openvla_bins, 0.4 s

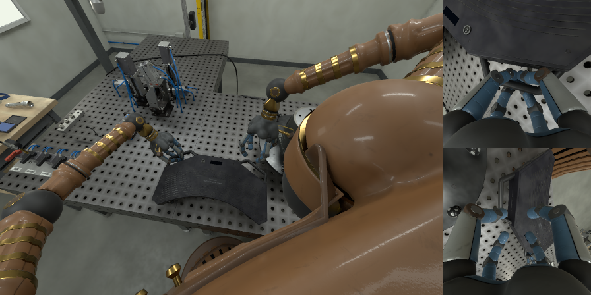R 148 24 745, -17 79 58, -95 1 -30, 66, tips 0 -42 179, 42 0 179, 0 43 179, -42 0 179. L -223 56 893, 54 59 60, -35 81 -48, 2, tips 0 10 177, 8 1 179, 0 -11 179, -7 -1 177. Camera 845, 0 -59 -81

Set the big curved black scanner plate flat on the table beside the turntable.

93 116 125 128 128 128 84 128 128 128 128 128 128 128 128 128 128 128 128 129 140 163 109 116 134 0 128 128 128 128 128 128 128 128 128 128 128 128
